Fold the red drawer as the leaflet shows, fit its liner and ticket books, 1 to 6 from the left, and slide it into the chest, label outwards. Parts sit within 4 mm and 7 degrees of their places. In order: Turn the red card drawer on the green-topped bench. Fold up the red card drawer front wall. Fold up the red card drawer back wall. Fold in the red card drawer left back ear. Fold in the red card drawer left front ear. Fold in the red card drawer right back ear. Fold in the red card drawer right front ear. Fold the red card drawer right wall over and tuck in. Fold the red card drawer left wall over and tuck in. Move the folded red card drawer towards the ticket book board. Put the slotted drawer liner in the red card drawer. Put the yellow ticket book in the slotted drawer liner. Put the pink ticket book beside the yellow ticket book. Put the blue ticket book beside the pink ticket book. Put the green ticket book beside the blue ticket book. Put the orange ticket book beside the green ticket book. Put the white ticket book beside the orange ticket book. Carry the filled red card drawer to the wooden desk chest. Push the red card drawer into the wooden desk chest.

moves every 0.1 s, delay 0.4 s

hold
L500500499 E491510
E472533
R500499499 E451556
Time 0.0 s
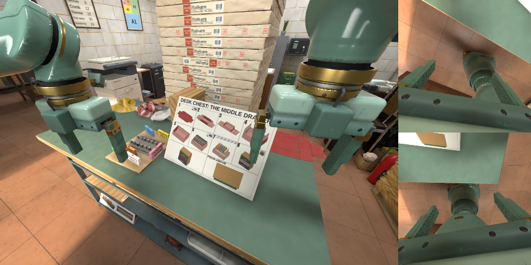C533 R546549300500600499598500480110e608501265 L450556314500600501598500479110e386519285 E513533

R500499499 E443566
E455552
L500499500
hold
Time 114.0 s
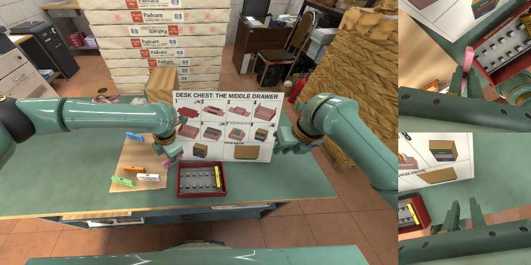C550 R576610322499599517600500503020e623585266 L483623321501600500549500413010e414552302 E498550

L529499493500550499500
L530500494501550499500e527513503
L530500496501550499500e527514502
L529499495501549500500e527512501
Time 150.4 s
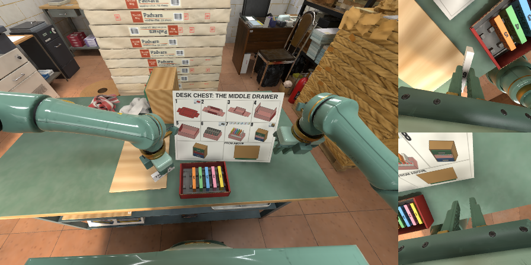C550 R576610322500599517600500503020e623585266 L478623311499600500579501439010e411543302 E498550

L515506498500480500500
hold
hold
hold
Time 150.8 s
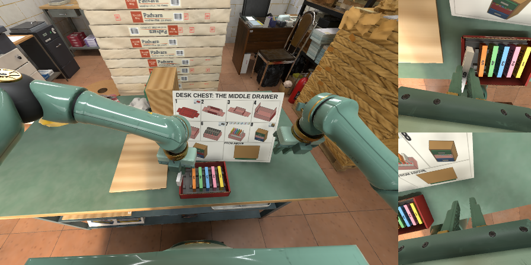C550 R576610322500599517600500503020e623585266 L492625311499600499600501499010e426542308 E498550

L501506500503499500500
L503513500506499500500
L503515499507499500500
L502515499507499500500
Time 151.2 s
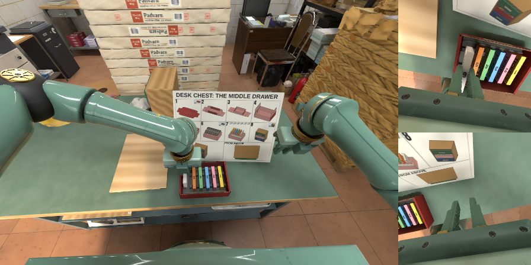C550 R576610322499599517600500503020e623585266 L493626310499600499600501504010e427542308 E498550

L501513499505500500500
L500511499503500500500
L500510499503500500500
L500509498
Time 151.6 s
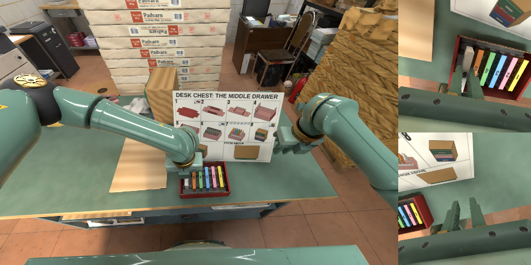C550 R576610322499599517600500503020e623585266 L494632310499600509600500506010e430546308 E498550

L500508496501500500500
L500506496499500500500
L500506499493500500500
L499507503487500499500
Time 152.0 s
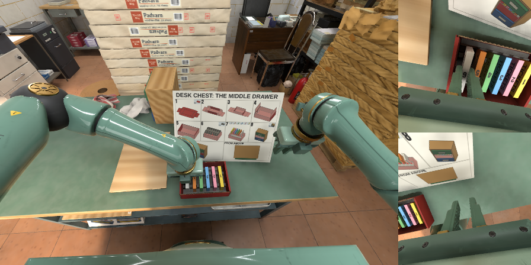C550 R576610322499599517600500503020e623585266 L494637310499599513600500506010e431550308 E498550

L499505504490500499500
hold
L500502500
hold
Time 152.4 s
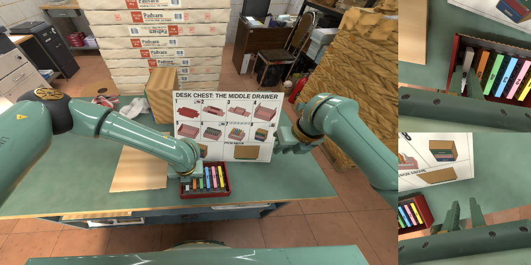C550 R576610322499599517600500503020e623585266 L494640310499600502600501506010e430552308 E498550

L500500500
hold
hold
hold
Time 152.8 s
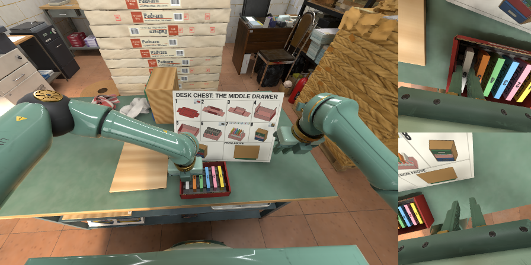C550 R576610322499599517600500503020e623585266 L494640310500600500600500506010e430552308 E498550

L500500500
hold
hold
hold
L500500500500500500515
L500500500500500500504
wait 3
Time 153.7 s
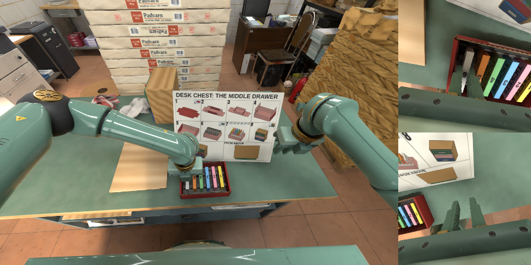C550 R576610322499599517600500503020e623585266 L494640310500600500600500506010e430552308 E498550

L500491499
L500478500
L501471501500504500500
L503470503500510500500
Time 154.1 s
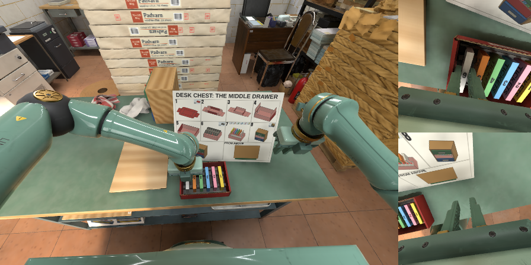C550 R576610322499599517600500503020e623585266 L494640310500600500600500506014e430552307 E498550

L507476507500522500500
L511485512500537500500
L515492515500545500500
L516496516500548500500
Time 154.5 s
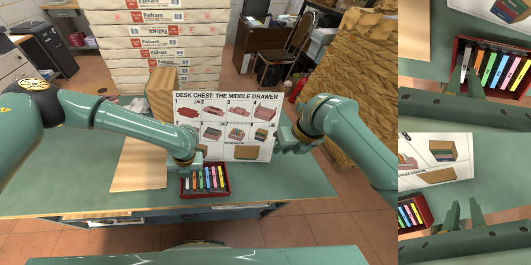C550 R576610322499599517600500503020e623585266 L495629311500600500600500499014e429545308 E498550

L516497516500548500500
L516497517501548500500
L517497517501547500500
L517497518501547500500
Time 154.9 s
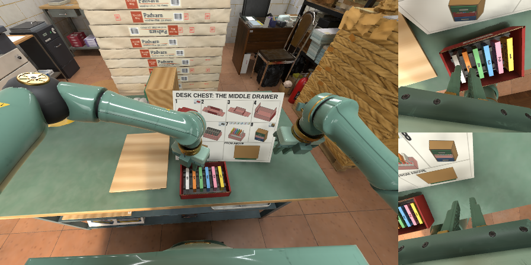C550 R576610322499599517600500503020e623585266 L501625317500600500580500440014e433545309 E498550

L513498513500535499500
L506499505500516499500
L500499500501503500500
hold
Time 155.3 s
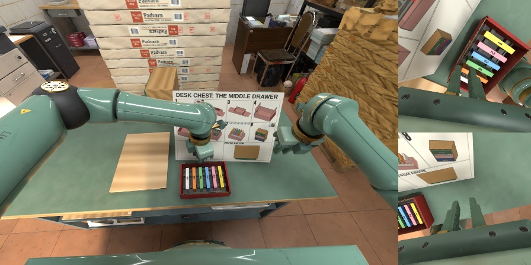C550 R576610322500599517600500503020e623585266 L508623325499600500519500402014e440550309 E498550

hold
L500508499
L499521498500499500500
L499527498
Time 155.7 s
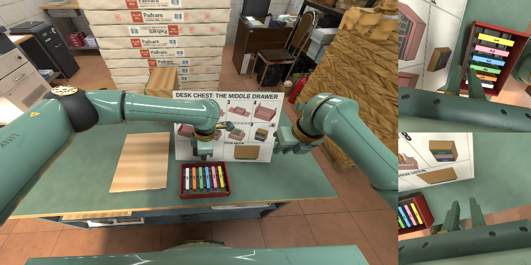C550 R576610322499599517600500503020e623585266 L510623326500600500506500400014e442551309 E498550

L500525498500499500500
L500521498
L500518499
L500512500
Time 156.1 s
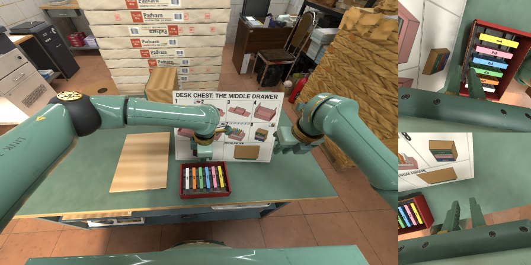C550 R576610322499599517600500503020e623585266 L509631326499600500507500400014e442556308 E498550

L499507499501499500485
hold
L499507500500500500500
hold
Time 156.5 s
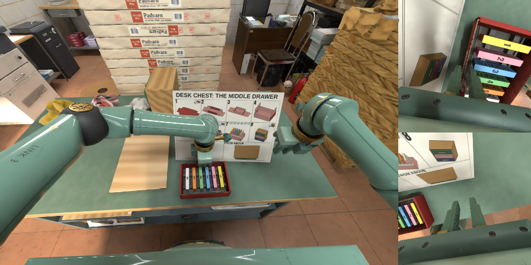C550 R576610322500599517600500503020e623585266 L510637326500600500507500400015e444560308 E498550

hold
hold
L500500501
hold
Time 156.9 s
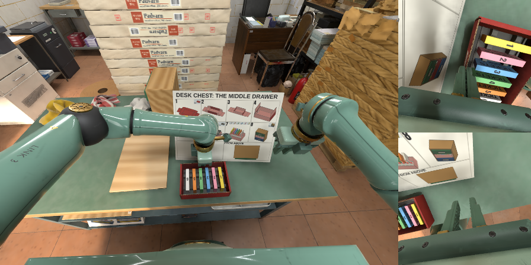C550 R576610322499599517600500503020e623585266 L510637326500600500507500400001e443560308 E498550

hold
hold
hold
L500500499500500500514
L500500499500500500512
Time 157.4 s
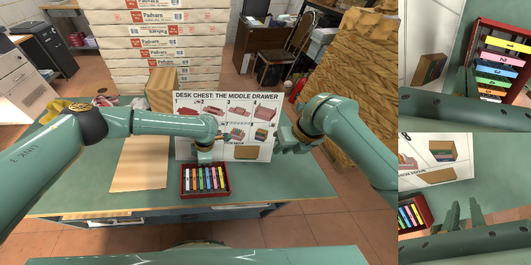C550 R576610322499599517600500503020e623585266 L510637326500600500507500400001e443560307 E498550

hold
hold
hold
hold
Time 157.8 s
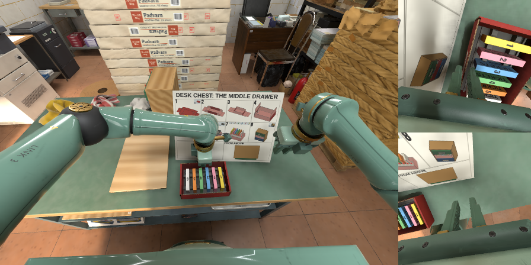C550 R576610322499599517600500503020e623585266 L510637326500600500507500400012e443560307 E498550

L499507499
L499513499
L499509499
hold
L500500500
L500500500
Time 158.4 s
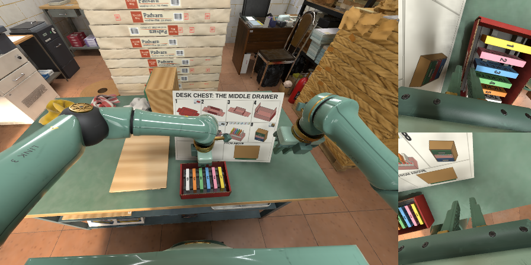C550 R576610322499599517600500503020e623585266 L509639325500600500507500400012e444562307 E498550

L500500500500500500487
hold
hold
hold
hold
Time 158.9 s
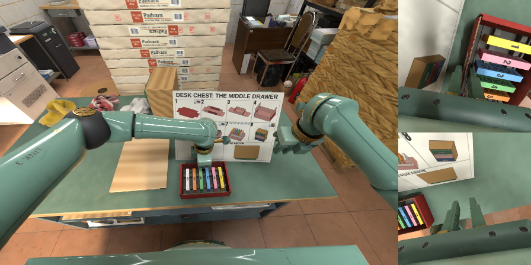C550 R576610322499599517600500503020e623585266 L509641326500600500507500400012e444563307 E498550

hold
L500486497
L500473495500499500500
L496468494500498499500
L488469492499495499500
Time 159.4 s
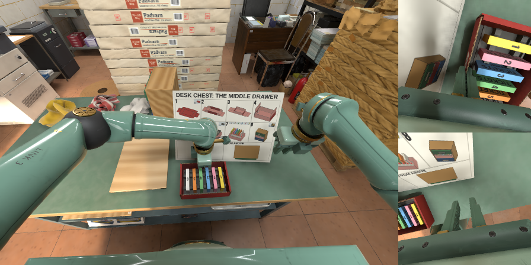C550 R576610322499599517600500503020e623585266 L509641326500600500507500400001e444563307 E498550

L471476490498489500500
L455484488498484500500
L447489486498481500500
L446491486498480500500
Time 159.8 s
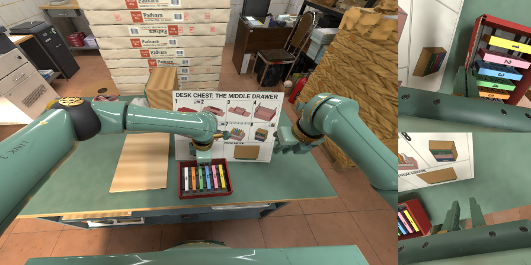C550 R576610322499599517600500503020e623585266 L507629323501600501511501401001e438554308 E498550

L446492486498480500500
L446492486498480500500
L446492486498480499500
L446491486498480499500
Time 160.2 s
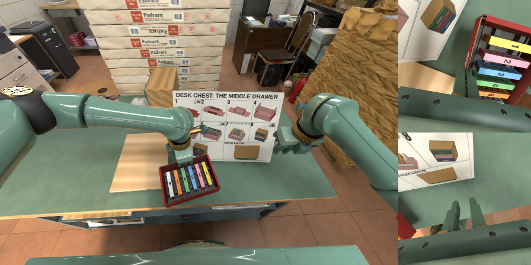C550 R576610322499599517600500503020e623585266 L486624317501600499538499407001e417548304 E498550

L446492486498480500500
L447492486498480500500
L449492487498481500500
L450492487498482499500
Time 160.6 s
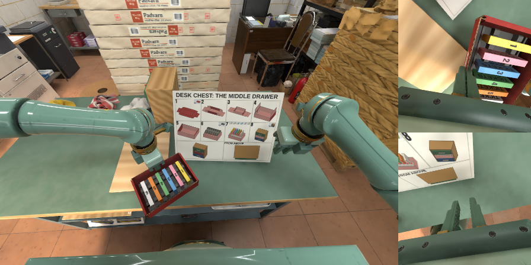C550 R576610322499599517600500503020e623585266 L463620312503600498563497423001e395544291 E498550

L450492487499482499500
L451492487499481499500
L451493488499481499500
L450492488499482500500
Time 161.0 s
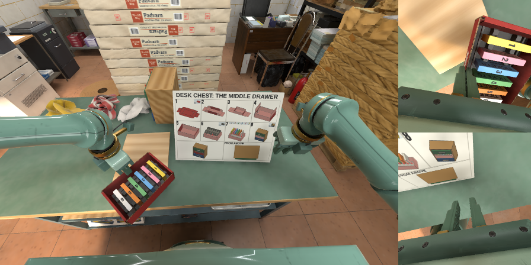C550 R576610322499599517600500503020e623585266 L440617306505600498583495444001e378542271 E498550

L450492488499482500500
L450493488499481499500
L451493488499481499500
L455493488499483499500
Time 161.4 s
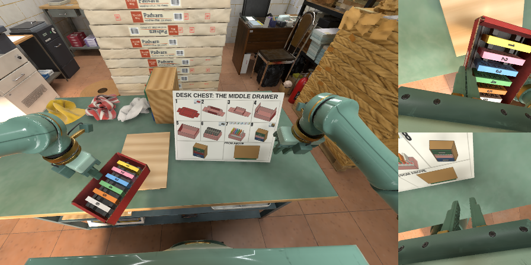C550 R576610322499599517600500503020e623585266 L419614301507600499595493469001e369541248 E498550

L472495492500490499500
L490498497500496500500
L499499500
hold
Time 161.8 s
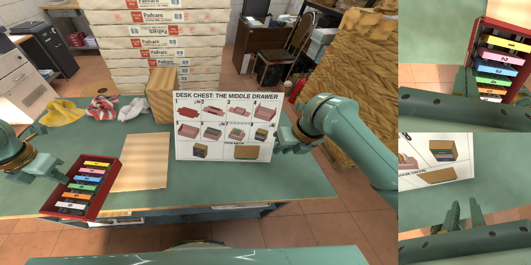C550 R576610322499599517600500503020e623585266 L398611295509600500600491496001e368541229 E498550

E501499
E516494
E543485
E577474
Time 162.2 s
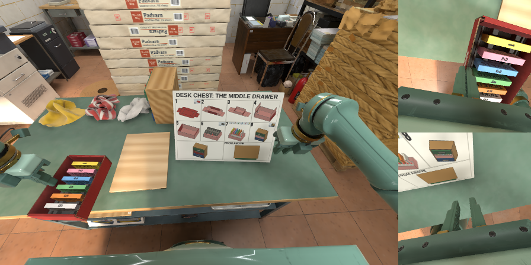C550 R576611322499599517600500503020e623585266 L395611295508600500600492500001e368541227 E498550

E608463
E630455
E641451
E639452
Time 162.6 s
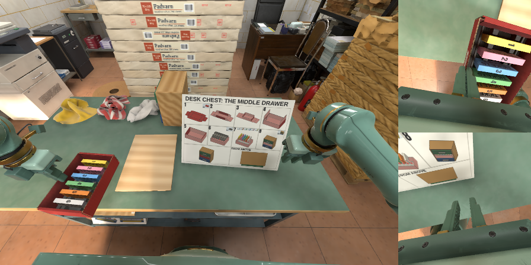C547 R588611310502599517599500488020e626586248 L405612310508600499598492485001e368542247 E507547

E623458
L500499499499500499500 E596467
E560479
hold
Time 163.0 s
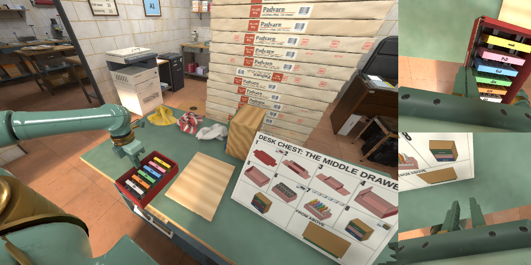C535 R617615250511599513577500436020e614589177 L464616351506600495574492433001e399546319 E540536

hold
L500498500
hold
hold
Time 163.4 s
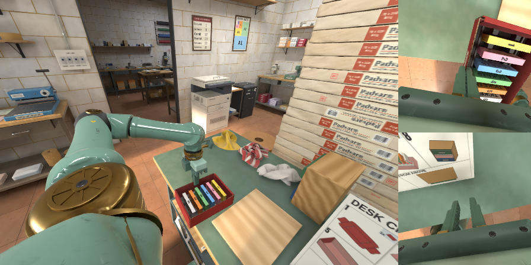C529 R617617212515599509551500414020e591592144 L506618357504600492548491413001e433548349 E559529

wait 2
B499502497
B497505489
B494509480
B492513472
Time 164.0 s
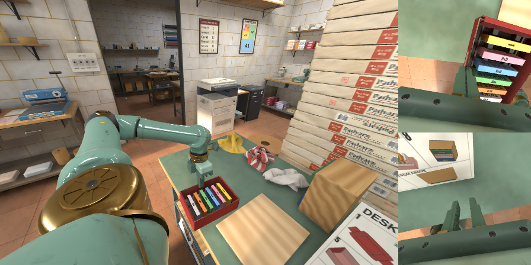C529 R616617211515599508550500413020e589592143 L507618358504600492547491412001e435548350 E560529

B490518464
B487522456
B485525448
B484529441
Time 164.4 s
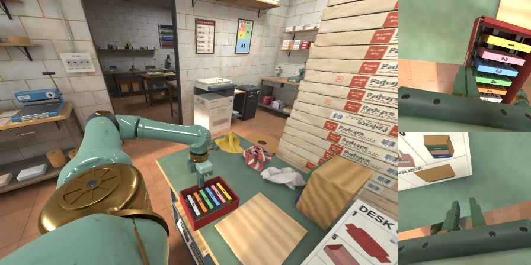C529 R616617211515599509550500413020e587592142 L507618358504600492547491412001e435548351 E560529

B483532436
B481534430
B480536427
B480538423
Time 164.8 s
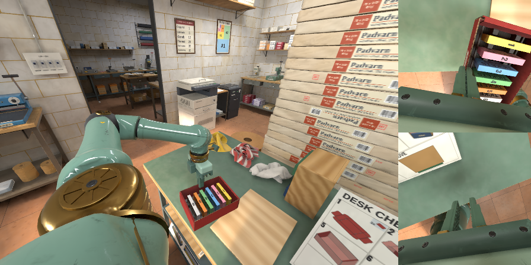C529 R616617211515599509550500413020e586592142 L507618358504600492547491412001e436548352 E560529

B479540420
B478540419
B478540418
B479540419
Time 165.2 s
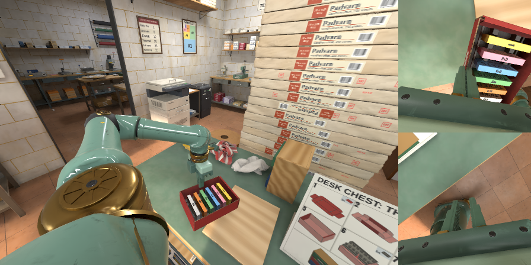C529 R616617211515599509550500413020e585592142 L507618358504600492547491412001e437548353 E560529

B480539422
B480538424
B481535429
B482533433
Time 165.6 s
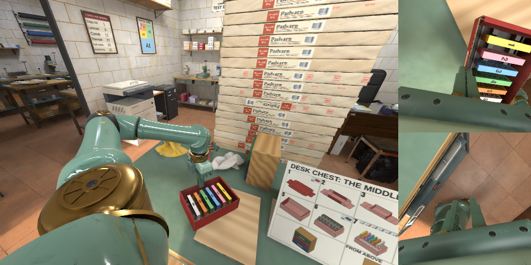C529 R617617211515599509550500413020e585592142 L507618358504600492547491412001e437548353 E560529

B483530438
B484527445
B486524451
B489520460
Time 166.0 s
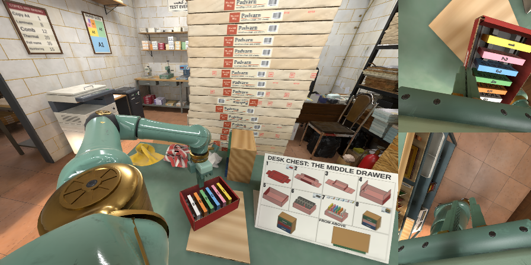C529 R617617211515599509550500413020e586592142 L507618358504600492547491412001e437548352 E560529

B491516467
B493511475
B495507485
B498504493
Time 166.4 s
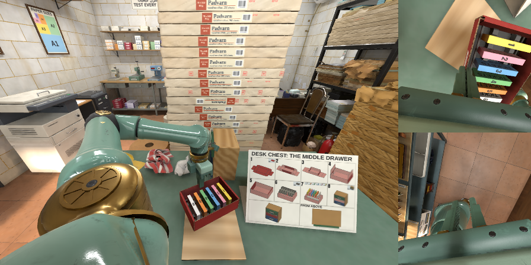C529 R617617211515599509550500413020e588592142 L507618358504600492547491412001e436548351 E560529

hold
hold
hold
hold
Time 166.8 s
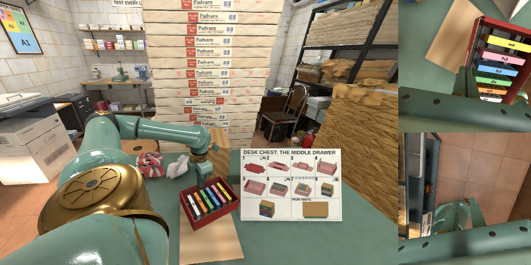C529 R616617211515599509550500413020e589592143 L507618358504600492547491412001e435548350 E560529

hold
hold
L480498508499488499500
L460498516499477498500
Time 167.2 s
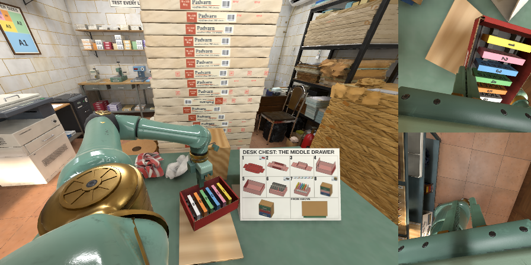C529 R616617211515599509550500413020e589592143 L507618358504600492547491412001e435548350 E560529

L452498519499473498500
L453498519499472499500e467502470
L454499520498472499500e472503471
L455499521499473498500e477502473
